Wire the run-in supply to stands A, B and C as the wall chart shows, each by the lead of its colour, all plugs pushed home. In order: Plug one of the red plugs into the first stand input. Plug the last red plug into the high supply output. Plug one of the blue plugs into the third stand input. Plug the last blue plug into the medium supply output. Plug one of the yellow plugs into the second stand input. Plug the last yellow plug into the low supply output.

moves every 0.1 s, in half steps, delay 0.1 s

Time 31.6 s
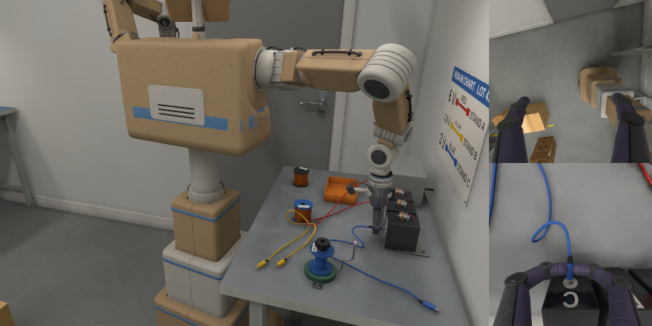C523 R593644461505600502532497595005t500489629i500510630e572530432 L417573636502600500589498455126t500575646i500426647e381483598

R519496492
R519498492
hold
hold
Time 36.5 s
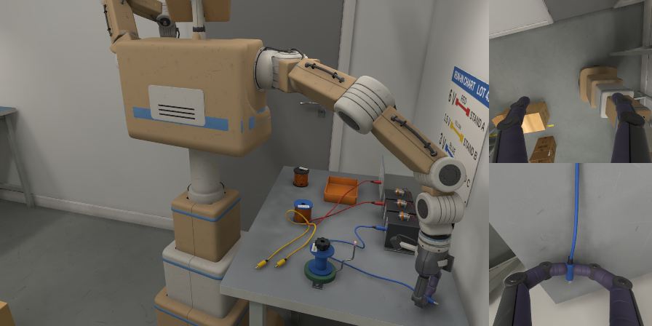C523 R600649401506600497572498570005t500488628i500510628e558543424 L417573635502600501589499455126t500575646i500426647e381483597

R447432598507484507500
R446446606509484507500e482422502
R451460613511484508500e499426510
R454470621511484508500
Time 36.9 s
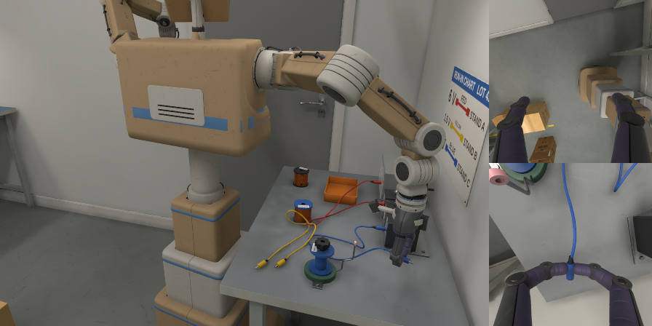C523 R590635419503600500564498577005t500489629i500510629e549527421 L416573636502600501589499455126t500575646i500426647e381483597

R467480627511486506500
R481486627510486503500
R499490631508486503500
R515494629506488503500
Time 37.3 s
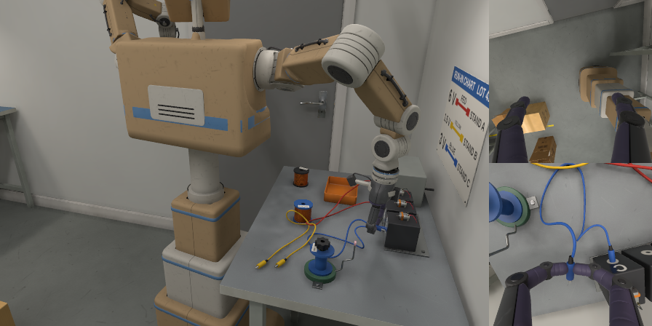C523 R583631446499600506556495583005t500489629i500510629e552521423 L416573636502600501589499455126t500575646i500426647e381483597

R526498626504488501500e586530536
R532498623504490501500e589538546
R535498618504490501500i500478485
R537498618502490500500
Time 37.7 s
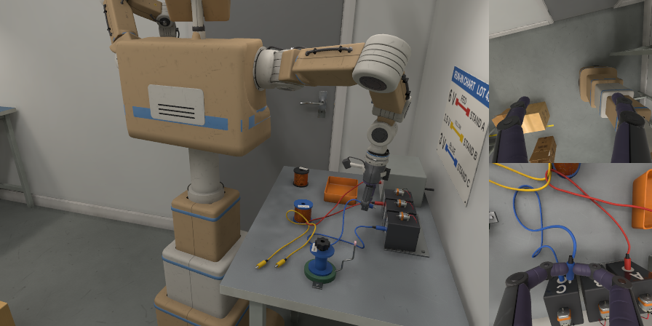C523 R587630470498600509549494587004t500489629i500510630e570526431 L417573636502600501589498455126t500575646i500426647e381483598

R537496620500492498500
R538496622500492498500
R536496622498492500500
R537498620494494499500
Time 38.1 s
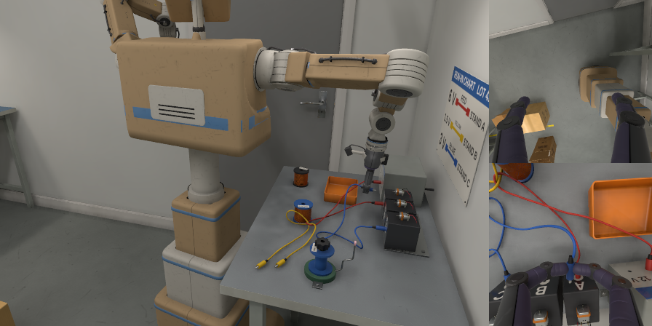C523 R597630499497600509542493590004t500489629i500510630e589534449 L417573636502600501589499455126t500575646i500426647e381483597

R536500622490494499500
R536504622488492498500e543534649
R535510620482492498500e528520671
R537518616476492497500e507506693
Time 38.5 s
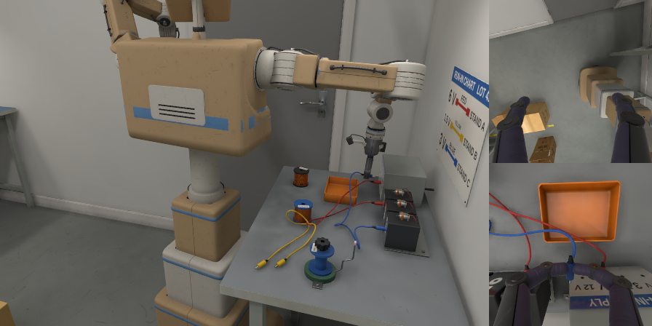C523 R605631525496600502538499593004t500489629i500510630e600542477 L417573636502600501589499455126t500575646i500426647e380483597

R536532596474492497500e483502689
R535544571476490495500e461508670
R533544539485492494500e458516620
R524538513e471524565
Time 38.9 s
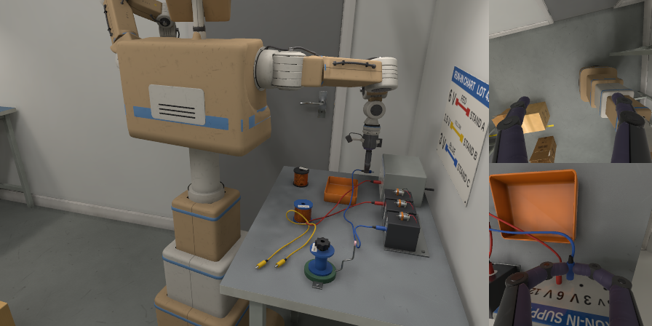C523 R612639546496599484532516593004t500489629i500510630e597544515 L417573636502600501589499455126t500575646i500426647e380483597

R514524498499498496500
R505508495
hold
R498498498
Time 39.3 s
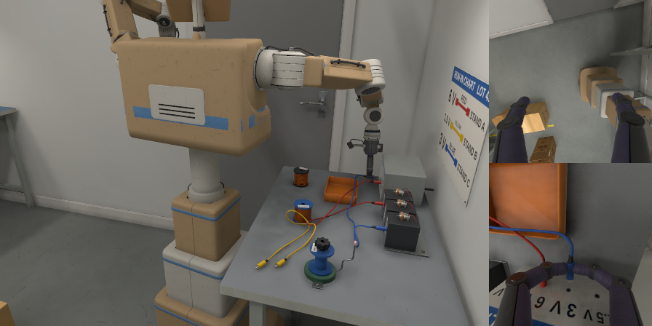C523 R615644548498598481530518593004t500489629i500510630e594547523 L416573636502600501589498455126t500575646i500426647e380483597

hold
hold
R497498496
hold
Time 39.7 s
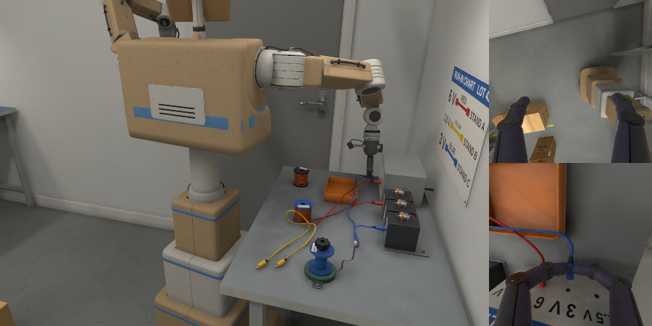C523 R616644548499598481530518594004t500489629i500510630e594547523 L416573636502600500589498455126t500575646i500426647e380483597

R497496496
hold
hold
hold
R509496493500500502500
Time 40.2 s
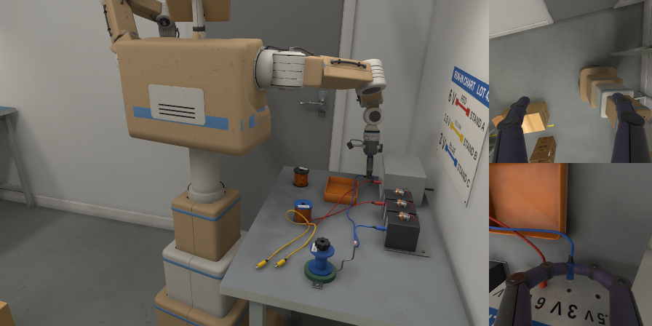C523 R615644547499598481530518594004t500489629i500510630e594547522 L417573636502600500589498455126t500575646i500426647e380483597

R520496488t500513491i500478483
R520496488
R517496490
R517498492
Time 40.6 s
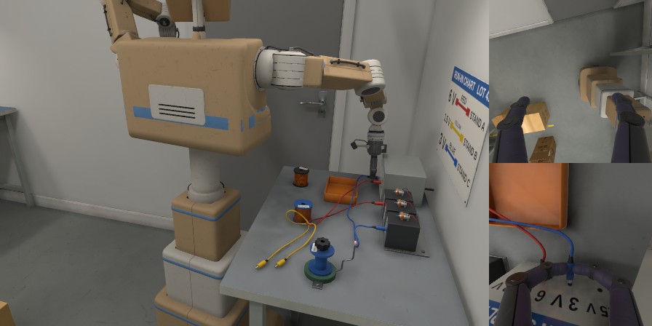C523 R619644546498598481530519593004t500489629i500510630e593547523 L417573636502600500589498455126t500575646i500426647e380483597

R520498488
R524498489
R524498489
R519498490
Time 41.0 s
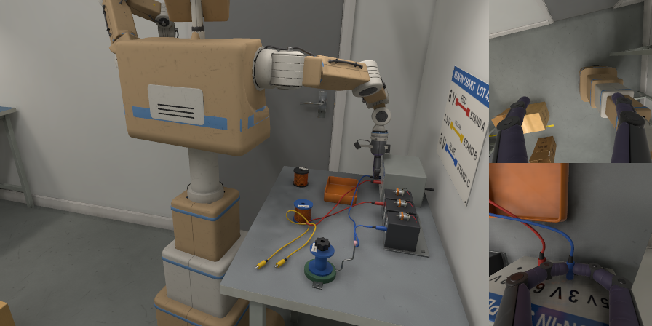C523 R621644546497598481530519594004t500489629i500510630e592549525 L416573636502600500589498455126t500575646i500426647e380483597

hold
R518498488500500498500
hold
hold
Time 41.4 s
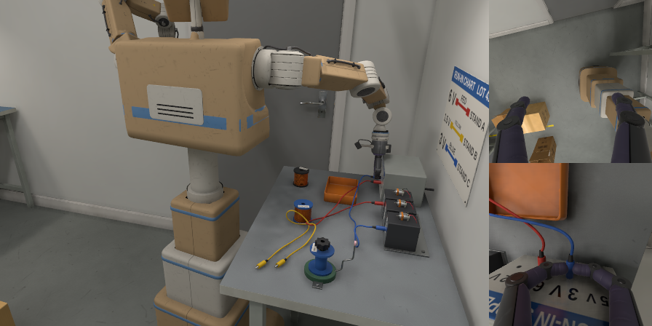C523 R622644546497598481530519594004t500489629i500510629e592549526 L416573636502600500589498455126t500575646i500426647e381483597

R503500492t500511493i500483489
R495498495t500504498i500494497
R493498495t500499500i500501500
R495494495t500496500i500503500
